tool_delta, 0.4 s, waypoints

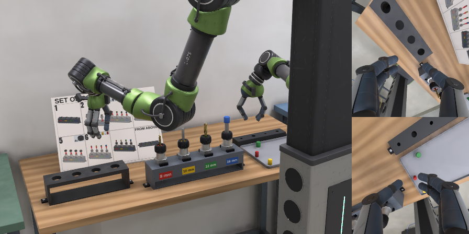R 283 713 1911, 0 100 0, 100 0 -2, 32, tips 0 -25 145, 12 24 146, -12 24 147. L -277 632 1603, 0 100 1, 39 -1 92, 51, tips 0 35 146, 12 -33 146, -12 -33 147. Base. Camera 1690, -1 35 94, 100 3 0

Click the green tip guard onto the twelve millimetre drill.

R544534597499501490501t500499500i500500500m500500500 L500500500500500500501t500500500i500500500m500499500 B500500500
